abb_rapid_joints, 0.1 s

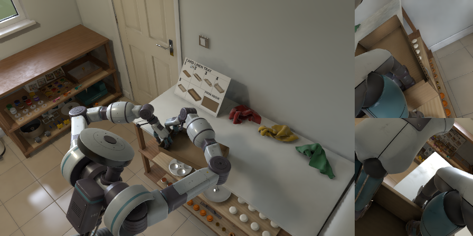R joints 116 14 -85 83 105 -62 -43, 704 212 823, 0 1 -100, -27 96 1, 4, tips 22 49 151, 30 73 153, 6 73 153. L joints 92 66 -61 121 96 -63 -30, 598 196 823, 0 0 -100, -20 98 0, 31, tips 22 -33 152, 30 -84 154, 6 -84 154. Torso joints 308. Base. Camera -144 -809 2293, 47 53 -71, 71 -70 -6
T_ROB_R: MoveAbsJ [115.7,14.0,-85.4,82.9,105.4,-62.1,-43.2], vmax, fine, tool0;
T_ROB_R: g_MoveTo 3.6;
T_ROB_R: Set_thumb [22.2,49.0,150.8];
T_ROB_R: Set_index [30.1,73.4,153.0];
T_ROB_R: Set_middle [5.9,72.6,152.7];
T_ROB_L: MoveAbsJ [92.5,65.7,-60.8,120.9,96.4,-63.2,-30.3], vmax, fine, tool0;
T_ROB_L: g_MoveTo 30.7;
T_ROB_L: Set_thumb [21.8,-33.1,152.4];
T_ROB_L: Set_index [30.1,-84.2,154.1];
T_ROB_L: Set_middle [6.0,-84.2,153.9];
Set_torso [307.5];
Set_base [0.0,0.0,0.0];

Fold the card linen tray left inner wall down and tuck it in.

T_ROB_R: MoveAbsJ [115.7,14.0,-85.4,82.8,105.4,-62.4,-43.3], vmax, fine, tool0;
T_ROB_R: g_MoveTo 0.0;
T_ROB_R: Set_thumb [22.2,49.9,150.4];
T_ROB_R: Set_index [30.1,71.9,153.5];
T_ROB_R: Set_middle [5.9,72.0,152.2];
T_ROB_L: MoveAbsJ [92.5,65.6,-60.8,120.8,96.4,-63.3,-30.3], vmax, fine, tool0;
T_ROB_L: g_MoveTo 32.2;
T_ROB_L: Set_thumb [21.7,-31.7,152.6];
T_ROB_L: Set_index [30.0,-83.9,153.8];
T_ROB_L: Set_middle [5.5,-84.2,154.4];
